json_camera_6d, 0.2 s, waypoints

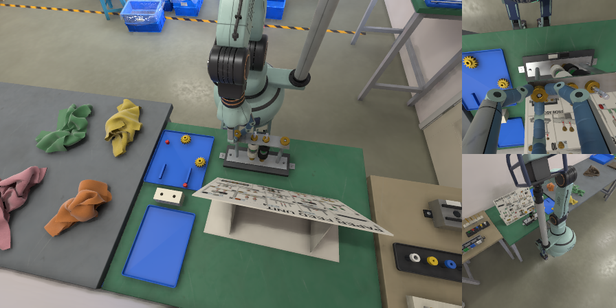R 17 -64 664, 8 48 87, 69 60 -39, 21, tips 0 -19 145, 18 9 146, -15 9 145. Base. Camera 1484, -3 -48 -88
{"arm": {"position": [0.017, -0.064, 0.664], "rotation": [0.718, -0.633, 0.289, 0.692, 0.605, -0.395], "gripper": 0.021, "thumb": [0.000, -0.019, 0.145], "index": [0.018, 0.009, 0.146], "middle": [-0.015, 0.009, 0.145]}, "base": [0.000, 0.000, 0.000]}

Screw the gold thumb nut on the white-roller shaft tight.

{"arm": {"position": [0.017, -0.064, 0.665], "rotation": [0.957, -0.279, 0.081, 0.283, 0.829, -0.482], "gripper": 0.007, "thumb": [0.000, -0.002, 0.136], "index": [-0.007, -0.004, 0.130], "middle": [0.006, -0.003, 0.132]}, "base": [0.000, 0.000, 0.000]}
